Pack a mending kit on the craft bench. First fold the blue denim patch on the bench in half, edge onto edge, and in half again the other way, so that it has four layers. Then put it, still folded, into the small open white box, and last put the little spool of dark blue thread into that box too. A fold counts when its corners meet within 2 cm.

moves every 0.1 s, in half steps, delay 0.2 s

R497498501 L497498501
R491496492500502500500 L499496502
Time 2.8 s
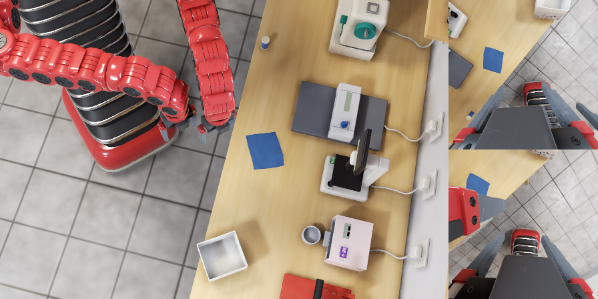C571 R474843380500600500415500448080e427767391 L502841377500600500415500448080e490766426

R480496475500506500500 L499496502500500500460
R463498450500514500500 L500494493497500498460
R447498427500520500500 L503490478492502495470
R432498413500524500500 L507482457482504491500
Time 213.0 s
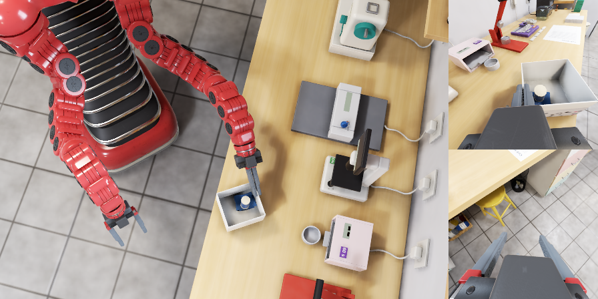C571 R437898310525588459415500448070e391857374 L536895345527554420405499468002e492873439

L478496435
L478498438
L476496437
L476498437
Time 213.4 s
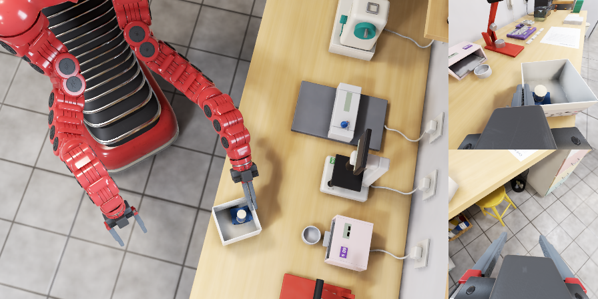C571 R437898310525588459415500448070e391857374 L532895332526554420405499468002e487869427

L479496436
L478498435
L479496441
L479498448
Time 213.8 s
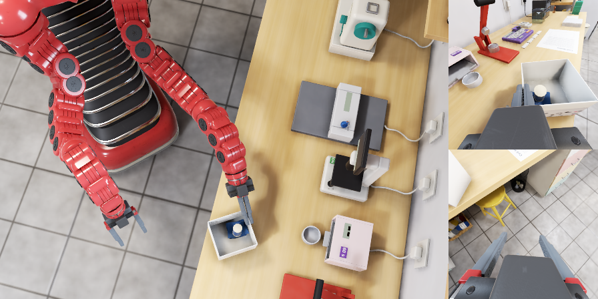C571 R437898310525588459415500448070e391857374 L529895320526554420405499468002e481864415

L484496459
L489496476
hold
hold
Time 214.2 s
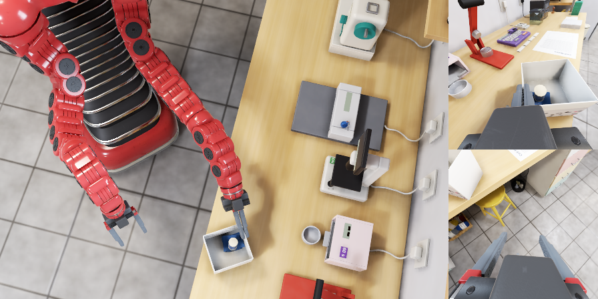C571 R437898310525588459415500448070e391857374 L525895310527554420405499468002e478855406

L501496503
hold
hold
hold
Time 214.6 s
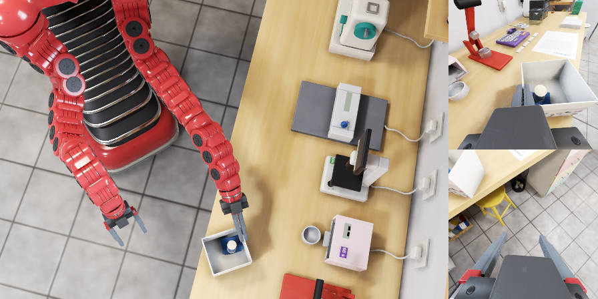C571 R437898310525588459415500448070e391857374 L525895308527554420405499468002e478853404

hold
L499496504
hold
L499496504
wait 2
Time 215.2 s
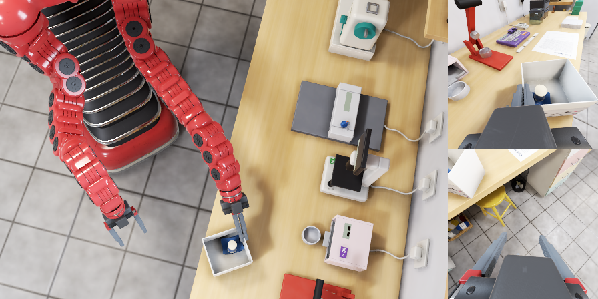C571 R437898310525588459415500448070e391857374 L525895308527554420405499468002e478853404

L498496503500500500522
hold
L498496503
hold
L497488508
L494472520
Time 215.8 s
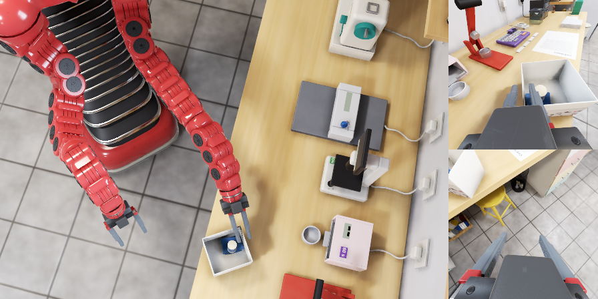C571 R437898310525588459415500448070e391857374 L525895308527554420405500468024e478853404

L489454531498500499526e484510521
L486442543e485510533
L482424553e494504539
L480408563502500501500
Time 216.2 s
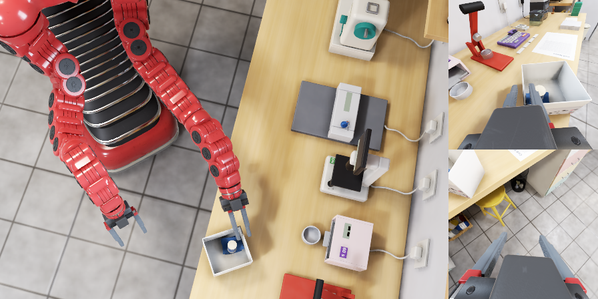C571 R437898310525588459415500448070e391857374 L524891311527554420405500468024e476855407

L478406574509500504527
L481414581521498509500
L484430583532496513500
L489440583538494515500
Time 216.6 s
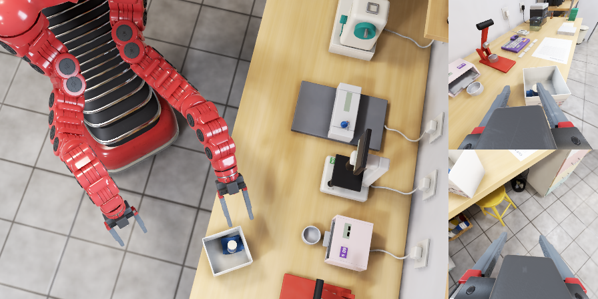C571 R437898310525588459415500448070e391857374 L521877321528555421406500467065e476854416

L491448576538494515500
L493456562530496512500
L495472544522496510500
L496484524
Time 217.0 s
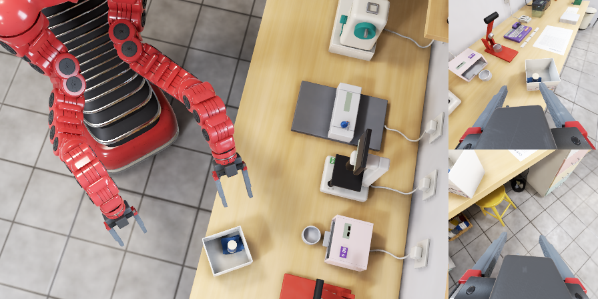C571 R437898310525588459415500448070e391857374 L518866335526570434407500464070e476840417

L497496512508500503500
hold
hold
hold
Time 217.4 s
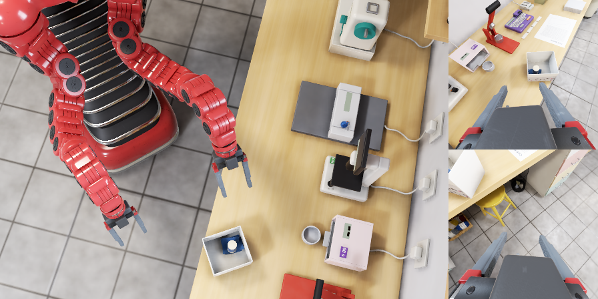C571 R437898310525588459415500448070e391857374 L518862340524577441407500463070e475834415

hold
hold
hold
hold
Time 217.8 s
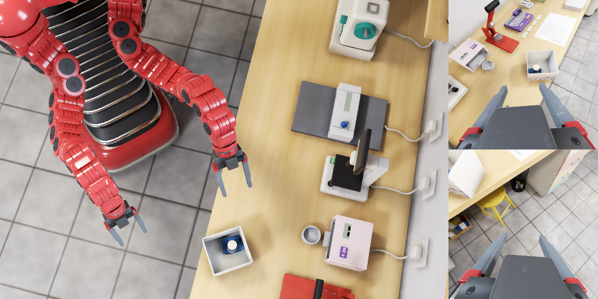C571 R437898310525588459415500448070e391857374 L518862340523578442407500463070e475833415

hold
hold
hold
hold
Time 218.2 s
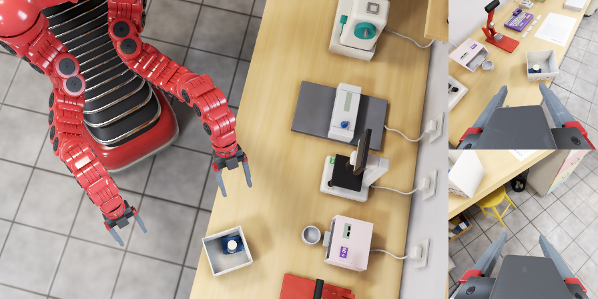C571 R437898310525588459415500448070e391857374 L518862340523578442407500463070e475833415

done
